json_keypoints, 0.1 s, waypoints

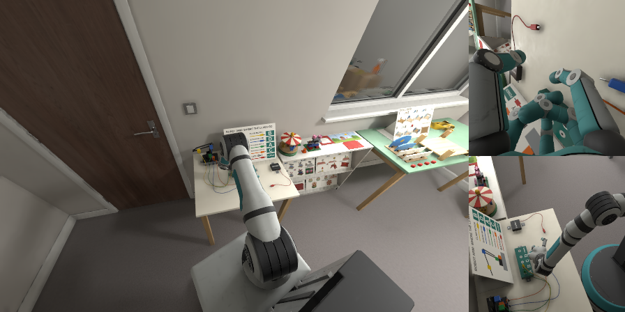R 545 -325 65, -29 -70 -66, 79 22 -58, 53, tips 0 -61 146, 19 -7 147, -12 -18 92, -12 17 147, 14 5 119. Base. Camera 13 143 966, 60 -37 -71, -52 -86 0
{"arm": {"points": [578.8, -241.1, 144.0, 516.0, -333.1, 86.3, 573.2, -317.1, 44.4], "thumb": [0.0, -61.0, 146.5], "index": [19.5, -6.8, 147.1], "middle": [-12.3, -17.7, 91.5], "ring": [-12.3, 16.5, 146.5], "little": [13.6, 4.8, 118.6]}, "base": [0.0, 0.0, 0.000]}

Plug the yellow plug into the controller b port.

{"arm": {"points": [579.3, -232.7, 120.3, 516.7, -332.9, 78.1, 569.5, -318.4, 29.2], "thumb": [0.0, -61.5, 146.5], "index": [19.7, -7.1, 147.1], "middle": [-12.0, -16.6, 93.7], "ring": [-13.1, 16.6, 146.6], "little": [15.9, 5.6, 115.2]}}
